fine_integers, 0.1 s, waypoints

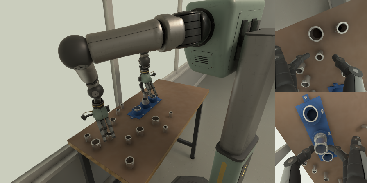R 513 27 126, -2 0 -100, -100 0 2, 34, tips 0 -27 144, 23 88 141, 0 25 146, -23 88 141. L 401 446 83, -2 1 -100, 99 -15 -2, 62, tips 0 40 145, 23 -103 129, 0 -39 147, -23 -102 129. Base. Camera -272 716 645, 71 -55 -44, -63 -77 -5
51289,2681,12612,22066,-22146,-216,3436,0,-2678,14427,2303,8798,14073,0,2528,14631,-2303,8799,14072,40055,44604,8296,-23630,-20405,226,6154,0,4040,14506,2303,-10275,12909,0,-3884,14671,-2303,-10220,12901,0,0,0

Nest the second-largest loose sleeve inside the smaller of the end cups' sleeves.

51280,2682,12642,22066,-22150,-212,2008,0,-1754,14161,2303,9013,13968,0,1129,14242,-2303,9014,13967,38648,49716,7497,-23796,-20214,194,6209,0,4075,14509,2303,-10209,13007,0,-3794,14673,-2303,-10188,12944,-19,9,0
